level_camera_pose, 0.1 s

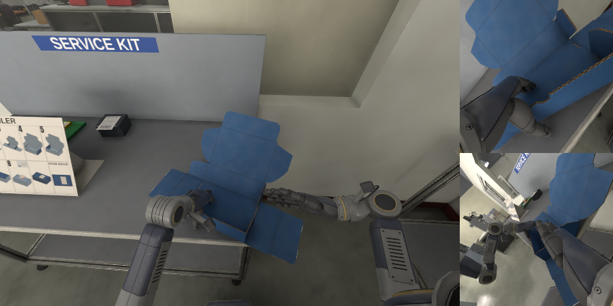R 148 474 217, -81 25 -54, -52 15 84, 31, tips 55 103 75, 27 143 97, 4 156 99, -18 145 98, -40 123 85. L -94 610 310, -1 100 1, -41 1 -91, 96, tips 16 8 123, 21 -106 124, 4 -106 125, -12 -106 122, -28 -104 103. Base. Camera 1476, 0 71 71, 100 0 0
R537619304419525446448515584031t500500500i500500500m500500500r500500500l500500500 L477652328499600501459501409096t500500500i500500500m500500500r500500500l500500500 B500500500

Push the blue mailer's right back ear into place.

R537618311419525447448512585031 L477655326498600496458496409084m501508502l500499500
